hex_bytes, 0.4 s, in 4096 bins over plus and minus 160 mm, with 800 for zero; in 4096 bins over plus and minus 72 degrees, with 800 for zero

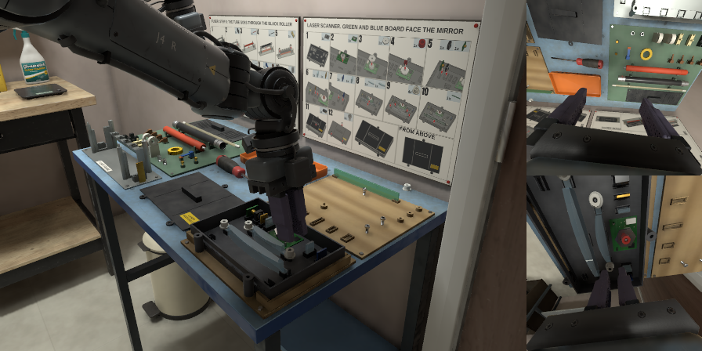R 33 328 518, 15 97 -17, 76 0 65, 17. L -164 150 956, 16 98 10, -53 0 85, 94. Base. Camera 385, -1 41 91, 100 3 0

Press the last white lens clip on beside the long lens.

7FBC077A573B7C6596D09800800800800800800000800800800
